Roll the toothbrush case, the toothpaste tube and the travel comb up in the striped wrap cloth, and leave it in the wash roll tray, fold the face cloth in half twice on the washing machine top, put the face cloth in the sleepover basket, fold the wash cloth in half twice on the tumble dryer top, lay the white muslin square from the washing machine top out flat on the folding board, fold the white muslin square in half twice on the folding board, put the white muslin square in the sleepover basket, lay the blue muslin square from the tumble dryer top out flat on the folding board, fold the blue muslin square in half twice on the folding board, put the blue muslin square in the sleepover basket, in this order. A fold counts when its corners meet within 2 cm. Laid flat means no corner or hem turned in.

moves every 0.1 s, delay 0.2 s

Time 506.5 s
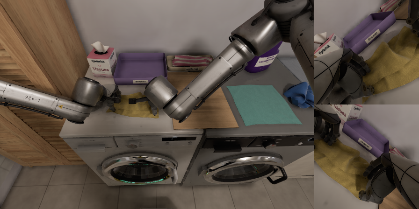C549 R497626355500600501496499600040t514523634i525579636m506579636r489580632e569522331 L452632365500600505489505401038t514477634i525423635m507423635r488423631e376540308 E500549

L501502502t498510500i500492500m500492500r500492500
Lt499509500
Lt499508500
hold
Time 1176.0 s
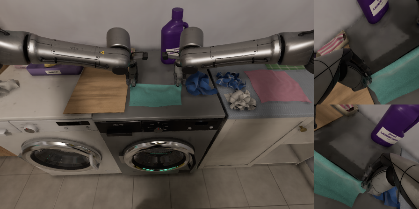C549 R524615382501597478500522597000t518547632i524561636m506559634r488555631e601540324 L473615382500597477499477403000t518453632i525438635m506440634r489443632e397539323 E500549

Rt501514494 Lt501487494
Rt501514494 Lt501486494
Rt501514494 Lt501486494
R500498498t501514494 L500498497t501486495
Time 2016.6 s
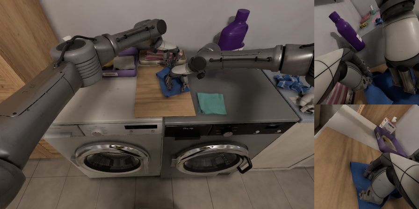C549 R524630389500600501407499537037t514524634i525577636m507577635r489578631e604549322 L519616419511599504407511465000t518455633i524441636m506440635r489446631e448556333 E500549

Rt500499500 Lt502479491
Lt502479491
Ri500501500 Lt502479491
Rt500501500i499500500r500498500 Lt502479491
Rt500506499i499497499m500499500r500494500 Lt502479491
R499502499t501511498i499494499m500498500 Lt502479491
R499502499500500501500t501517496i500491498m500496499 Lt502479491
Rt501515496i500492498m500496499r500498500 Lt502479491
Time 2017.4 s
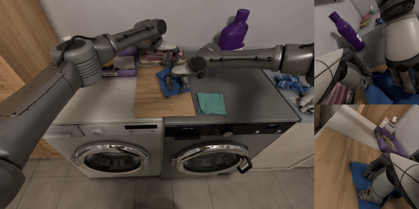C549 R524630389500600501407500537035t514526634i524576635m507577635r489574631e604548322 L519616419511599504407511465000t518455633i524441636m506440635r489446631e448556333 E500549

R499501498501500501500t500511497i500494499m500496499r500498500 Lt502479491
R499500498501500501500t499506499i499496500m500497500r500497500 Lt502479491
R499501498t499503500i500497500m500497500 Lt502479491
R499501498500500501500t499503500i500496500m500497500r500497500 Lt502479491
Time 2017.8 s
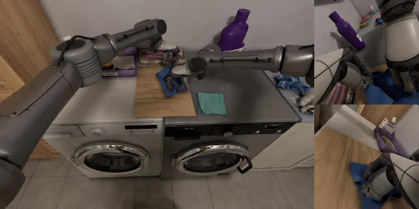C549 R523630389498600501407498537011t518542630i524567633m507572634r489571631e605549321 L519616419511599504407511465000t518455633i524441636m506440635r489446631e448556333 E500549

Rt499503499m500497500r500497500 Lt502479491
Rt499501500r500497500 Lt502479491
Rt498498501r500497500 Lt502479491
Rt498495502i500502501m500500501 Lt502479491
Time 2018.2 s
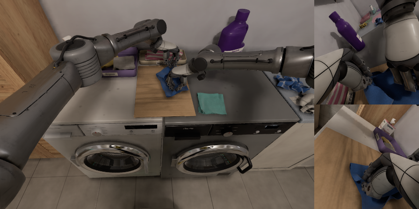C549 R523630389497600501407497537004t518546630i524563633m507568634r489567631e605550321 L519616419511599504407511465000t518455633i524441636m506440635r489446631e448555333 E500549

Rt498494502r500498500 Lt502479491
Rt499497502i500501501 Lt502479491
R500502499501500500500t499498501m500499500 Lt502479491
R500502499501500501500t499503500i500498500m500498500r500499500 Lt502479491
Rt500507498i500495499m500496500 Lt502479491
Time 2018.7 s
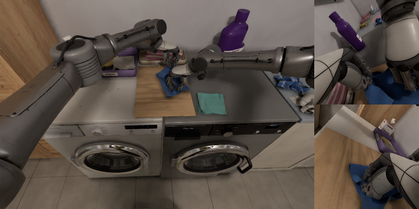C549 R523630389497600502407497537007t517543632i524563634m507568634r489564631e605550321 L519616419511599504407511465000t518455633i524441636m506440635r489446631e448556333 E500549

R499501499500500501500t500508497m500496499r500498500 Lt502479491
R499501499501500501500t500507497i499495498m500496499r500498500 Lt502479491
R499501499501500501500t500507497i499495498r500498500 Lt502479491
Rt500507498 Lt502479491
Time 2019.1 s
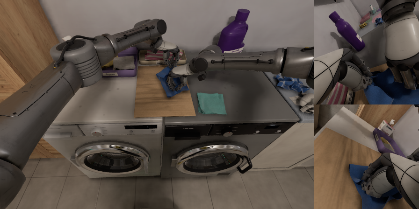C549 R523630389495600502407495537001t518546631i524561634m507564634r489563631e606550321 L519616419511599504407511465000t518455633i524441636m506440635r489446631e448556333 E500549

Rt500507498 Lt502479491
Rt500507498 Lt502479491
Rt500507498i500494499r500499500 Lt502479491
Rt500507498 Lt502479491
Rt500507497m500498499 Lt502479491
Rt500508497i499493498m500497500r500499500 Lt502479491
Rt500509497 Lt502479491
R499497498t500509497 Lt502479491
R498495497t500510497m499497499r500499500 Lt502479491
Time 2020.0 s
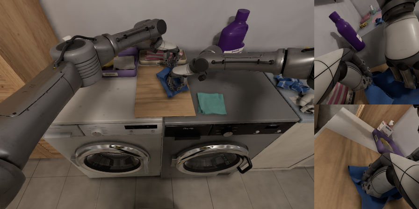C549 R523630390494600503407494537000t518546632i524561635m507562634r489560631e606551320 L519616419511599504407511465000t518455633i524441636m506440635r489446631e448556333 E500549

R497492497t500510496i499492497r500498500 Lt502479491
R496489497t500510496 Lt502479491
R496487497t500510496m500497499 Lt502479491
R496488497t500510496 Lt502479491
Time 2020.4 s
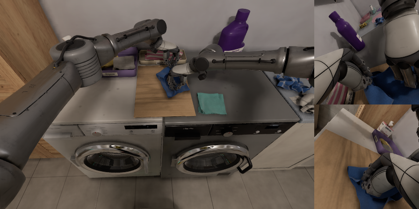C549 R523628389495600503407494537000t518546632i525561635m506562634r489558631e607549320 L519616419511599504407511465000t518455633i524441636m506440635r489446631e448555333 E500549

R497488498t500510496 Lt502479491
R497488498t500510496 Lt502479491
R497489497t500510496 Lt502479491
R496489497t500510496 Lt502479491
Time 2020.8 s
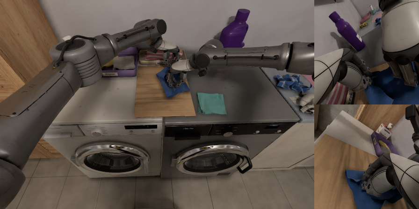C549 R522623389495600503407494537000t518546632i525561635m506561634r489558631e607547320 L519616419511599504407511465000t518455633i524441636m506440635r489446631e448555333 E500549

R497491498t500510496 Lt502479491
R498494498t500510496 Lt502479491
Rt500510496 Lt502479491
R499499499t500510496 Lt502479491
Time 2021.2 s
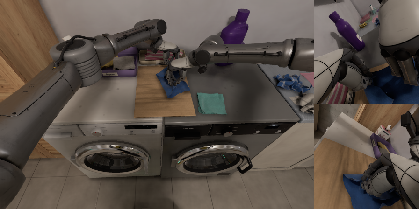C549 R521620388495600503407494537000t518546632i525561635m506561634r489558631e607545320 L519616419511599504407511465000t518455633i524441636m506440635r489446631e448555333 E500549

Rt500510496 Lt502479491
R501499500t500510496 Lt502479491
R503499501t500510496 Lt502479491
R505500502t500510496 Lt502479491
R506500503499500500500t500510496 Lt502479491
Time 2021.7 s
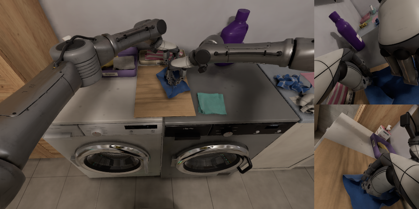C549 R521619388495600503407494537000t518546632i525561635m506561634r489558631e607545320 L519616419511599504407511465000t518455633i524441636m506440635r489446631e448555333 E500549

R507500503t500510496 Lt502479491
R506500502t500510496 Lt502479491
R505501502500500499500t500510496 Lt502479491
R504503501t500510496e496501503 Lt502479491
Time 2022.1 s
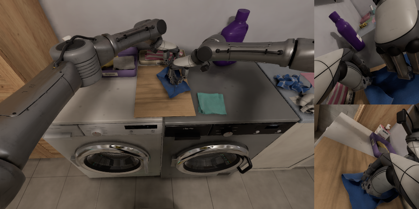C549 R524620390494600502407494537000t518546632i525561635m506561634r489558631e608546319 L519616419511599504407511465000t518455633i524441636m506440635r489446631e448555333 E500549

R502505500500499499500t500510496 Lt502479491
R502505500500500499500t500510496 Lt502479491
R502506501500500499500t500510496 Lt502479491
R503507501500500499500t500510496 Lt502479491
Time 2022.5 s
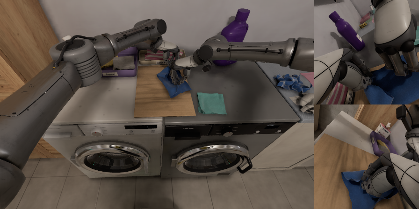C549 R526621391495600502407495536000t518546632i525561635m506561634r489558631e608546320 L519616419511599504407511465000t518455633i524441636m506440635r489446631e448555333 E500549

R502506500500500499500t500510496 Lt502479491
R502506500500500499500t500510496 Lt502479491
R502506500500500499500t500510496 Lt502479491
R502506500500500499500t500510496 Lt502479491
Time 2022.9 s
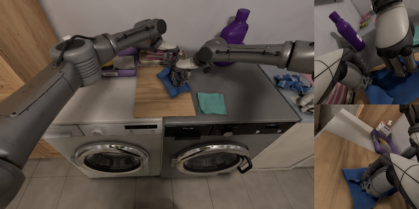C549 R527624392496600501407496536000t518546632i525561635m506561634r489558631e607547320 L519616419511599504407511465000t518455633i524441636m506440635r489446631e448555333 E500549

R502504499500500499500t500510496 Lt502479491
Rt500510496 Lt502479491
Rt500510496 Lt502479491
Rt500510496 Lt502479491
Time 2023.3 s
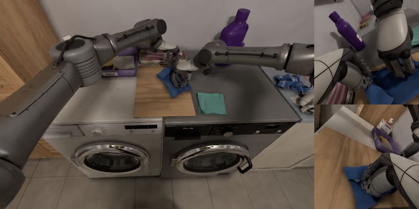C549 R529627392497600501407497536000t518546632i525561635m506561634r489558631e607549320 L519616419511599504407511465000t518455633i524441636m506440635r489446631e448555333 E500549

Rt500510496 Lt502479491
Rt500507498i499493498m500498499 Lt502479491
R500500498500500499500t500505498i499494498 Lt502479491
R501500498t500504499i499495499m500499500 Lt502479491
R501500498500500499500t499499500i500498499m500501500r500503500 Lt502479491
R501500498t498492502i500503500m500503501r500507500 Lt502479491
R501499498499501499500t498489502i500507501m500506501r500509500 Lt502479491
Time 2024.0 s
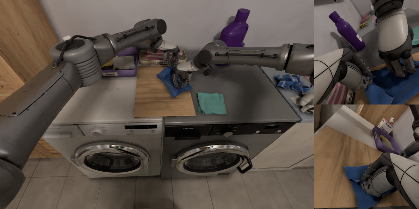C549 R529627392498600501407498536000t518546632i525561635m506562635r489558631e607549320 L519616419511599504407511465000t518455633i524441636m506440635r489446631e448555333 E500549

R502499498t499492502i500505501m500503501r500505500 Lt502479491
R502499498500500499500t499493500i500505500m500504500r500506500 Lt502479491
R502499497t500498500i500501500m500501500r500502500 Lt502479491
R502499497500500499500t499495500i500504500m500504500r500505500 Lt502479491
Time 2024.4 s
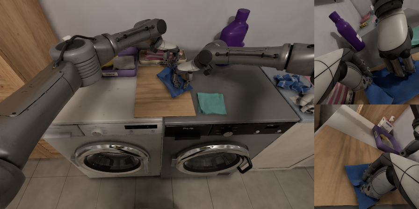C549 R530628392499600500407499537014t516536634i525566636m506566636r489566631e607549320 L519616419511599504407511465000t518455633i524441636m506440635r489446631e448555333 E500549

R502499498t500499500i500501500m500501500r500501500 Lt502479491
R502499498t499496500i500504500m500504500r500504500 Lt502479491
R502499498t500498500i500502500m500502500r500501500 Lt502479491
R502499497t499495500i500505500m500505500r500504500 Lt502479491
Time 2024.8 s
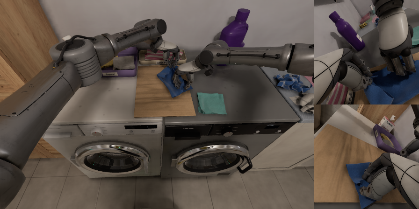C549 R531628391500600500407500537021t515532634i525569635m506569636r489570631e608548319 L519616419511599504407511465000t518455633i524441636m506440635r489446631e448555333 E500549

R503498497t500498500i500502500m500502500r500501500 Lt502479491
R503498498500500499500t499496500i500504500m500504500r500504500 Lt502479491
R501499498t499494500i500506500m500506500r500507500 Lt502479491
Rt499492500i500508500m500508500r500508500 Lt502479491
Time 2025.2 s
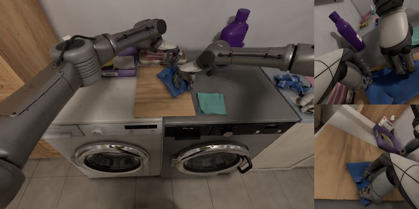C549 R533628390500600500407500537029t515528634i525573635m506574636r489573631e609548319 L519616419511599504407511465000t518455633i524441636m506440635r489446631e448555333 E500549

Lt502479491
Lt502479491
Lt502479491
R501494497t500499500i500501500m500501500r500502500 Lt502479491
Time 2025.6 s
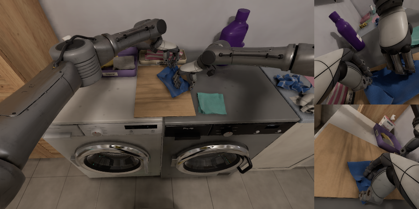C549 R533628390501600500407501537044t514521634i525581636m506581636r489581631e609548318 L519616419511599504407511465000t518455633i524441636m506440635r489446631e448555333 E500549

R504486493t500499500 Lt502479491
R507480490t500498500i500502500m500501500 Lt502479491
R510480488500501500500i500501500e511487492 Lt502479491
R512484487500502500500t500500499i500499500e512488491 Lt502479491
